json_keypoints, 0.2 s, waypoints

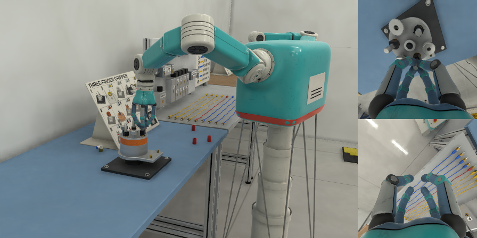R 314 -360 227, 0 0 -100, 97 23 0, 26, tips 0 -20 123, 20 0 123, 0 20 123, -20 0 123. L 308 509 162, 2 3 -100, 56 -83 -2, 1, tips 0 8 122, 11 0 123, 0 -7 122, -5 0 122. Base. Camera -556 1462 536, 57 -77 -26, -80 -60 3
{"right": {"points": [314.4, -359.4, 347.1, 291.8, -365.1, 227.1, 336.9, -354.4, 227.0], "thumb": [0.0, -19.8, 122.7], "index": [19.8, 0.0, 123.1], "middle": [0.0, 20.0, 122.9], "ring": [-20.3, 0.0, 123.5]}, "left": {"points": [306.0, 505.1, 281.8, 313.9, 499.7, 161.7, 301.9, 517.5, 162.0], "thumb": [0.0, 7.5, 122.0], "index": [11.3, 0.0, 123.4], "middle": [0.0, -7.3, 122.3], "ring": [-5.1, 0.0, 121.6]}, "base": [0.0, 0.0, 0.000]}

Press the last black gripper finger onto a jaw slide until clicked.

{"right": {"points": [315.5, -359.5, 346.5, 292.3, -365.2, 226.6, 338.5, -354.3, 226.5], "thumb": [0.0, -19.3, 122.6], "index": [20.6, 0.0, 123.7], "middle": [0.0, 20.3, 123.0], "ring": [-20.2, 0.0, 123.5]}, "left": {"points": [307.1, 505.5, 280.7, 313.2, 500.5, 160.6, 302.0, 517.1, 161.0], "thumb": [1.0, -7.2, 112.3], "index": [-14.5, 2.0, 105.0], "middle": [4.0, 14.0, 107.7], "ring": [11.4, 2.0, 110.4]}, "base": [-0.7, 0.1, 0.000]}
